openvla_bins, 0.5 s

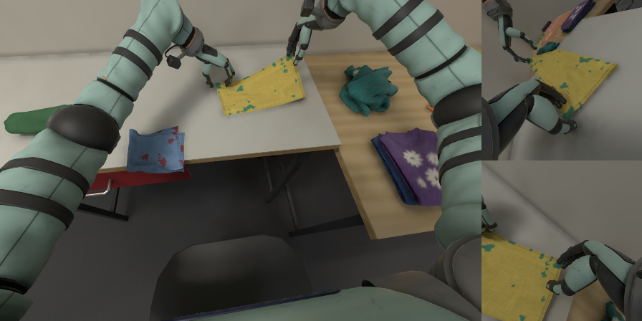R 146 -287 487, -19 57 80, -14 -82 55, 35, tips 13 15 104, 18 63 105, 4 63 105. L -65 -234 536, -1 43 90, -98 15 -9, 34, tips 12 -16 105, 17 -63 105, 4 -63 105. Base. Head -8 50. Camera 1244, 3 -44 -90

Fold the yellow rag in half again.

128 128 128 128 128 128 110 128 128 128 128 128 128 128 128 128 128 128 128 128 128 128 0 130 110 123 127 139 125 128 135 127 128 128 128 128 128
